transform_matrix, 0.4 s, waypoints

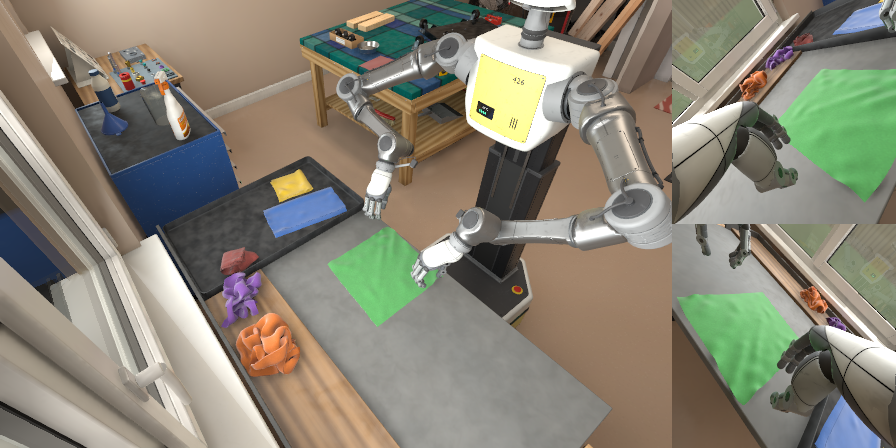R 485 -138 101, 0 0 -100, 92 38 0, 38, tips 14 23 134, 25 77 135, 6 79 135, -11 79 132. L 556 169 106, 0 1 -100, -91 41 0, 39, tips 14 -23 134, 25 -79 135, 6 -79 135, -11 -79 131. Base. Camera 1138 607 1061, -37 -59 -72, -81 59 -7
right matrix: -0.381 0.924 -0.001 0.485 0.924 0.381 -0.005 -0.138 -0.004 -0.002 -1.000 0.101; gripper: 0.038; thumb: 0.014 0.023 0.134; index: 0.025 0.077 0.135; middle: 0.006 0.079 0.135; ring: -0.011 0.079 0.132
left matrix: -0.412 -0.911 0.001 0.556 -0.911 0.412 0.006 0.169 -0.006 0.001 -1.000 0.106; gripper: 0.039; thumb: 0.014 -0.023 0.134; index: 0.025 -0.079 0.135; middle: 0.006 -0.079 0.135; ring: -0.011 -0.079 0.131
base: 0.000 0.000 0.000

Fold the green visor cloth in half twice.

right matrix: -0.579 0.815 -0.007 0.482 0.815 0.579 -0.002 -0.147 0.002 -0.007 -1.000 0.119; gripper: 0.039; index: 0.025 0.079 0.136; middle: 0.006 0.078 0.135
left matrix: -0.630 -0.777 0.001 0.594 -0.777 0.630 0.002 0.178 -0.002 0.000 -1.000 0.126; index: 0.025 -0.078 0.135
